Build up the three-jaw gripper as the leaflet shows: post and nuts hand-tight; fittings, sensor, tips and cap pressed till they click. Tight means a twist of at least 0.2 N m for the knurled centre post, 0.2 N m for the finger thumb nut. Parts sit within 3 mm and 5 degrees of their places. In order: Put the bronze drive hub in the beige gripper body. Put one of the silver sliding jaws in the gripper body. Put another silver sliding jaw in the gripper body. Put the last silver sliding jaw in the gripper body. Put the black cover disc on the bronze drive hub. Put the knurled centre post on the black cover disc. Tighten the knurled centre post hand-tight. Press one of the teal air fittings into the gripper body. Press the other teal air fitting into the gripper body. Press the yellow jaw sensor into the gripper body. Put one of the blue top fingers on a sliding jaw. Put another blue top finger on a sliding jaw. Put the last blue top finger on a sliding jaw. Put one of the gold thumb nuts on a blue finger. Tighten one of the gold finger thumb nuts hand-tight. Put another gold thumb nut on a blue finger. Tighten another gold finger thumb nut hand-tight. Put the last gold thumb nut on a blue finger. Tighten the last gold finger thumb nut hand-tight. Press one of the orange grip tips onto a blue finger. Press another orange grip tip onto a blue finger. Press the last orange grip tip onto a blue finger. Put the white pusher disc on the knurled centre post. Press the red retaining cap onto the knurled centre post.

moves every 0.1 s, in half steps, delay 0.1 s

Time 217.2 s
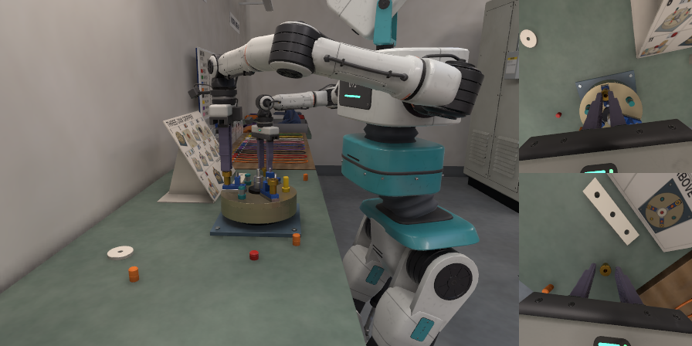C514 R507589603502600499442502582046e580516618 L475558484499600501506499600014e516487420

L500500500500382500500
L500500500500384500500
L500500500500384500500
L500498500500382500500
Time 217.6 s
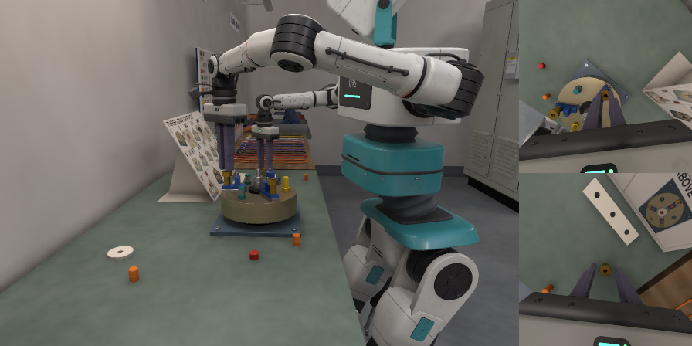C514 R507589603502600499442502581046e580516618 L476559482499600499427499568014e517484421

L500500500500382500500
L501502502500392500500e508478509
L502510499500432500500
L500518500500484500500
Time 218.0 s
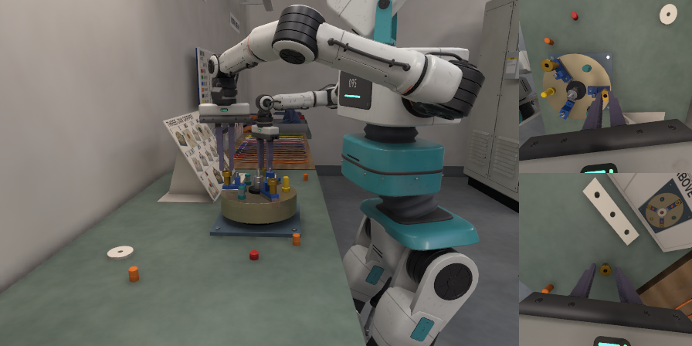C514 R507589603502600499442502581046e580516618 L478559482499600499401499488014e518480422

L499514498500546500500
L499512498499594498500
L499514498499616498500
L500514500500620500500
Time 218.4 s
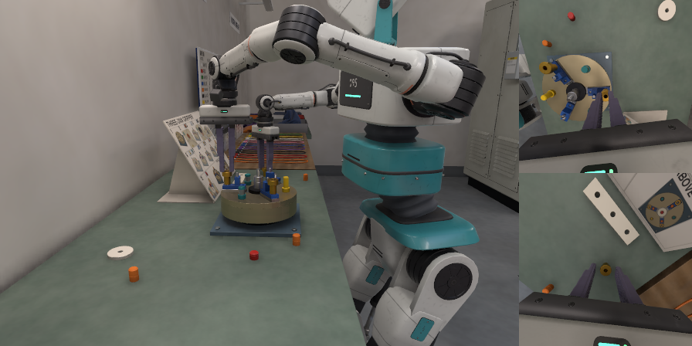C514 R507589603501600499442502581046e580516618 L477560482499600499401499512014e518481422

L500514500500620500500
L500514500500620500500
L500514500500620500500
L500514500500620500500
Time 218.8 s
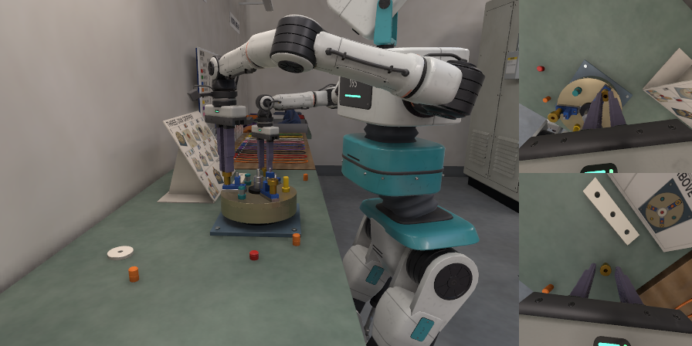C514 R507589603501600499442502581046e580516618 L475560483498600500456499590014e516486420

L500514500500620500500
L500514500500620500500
L502514499499620498500
L500514497499620498500
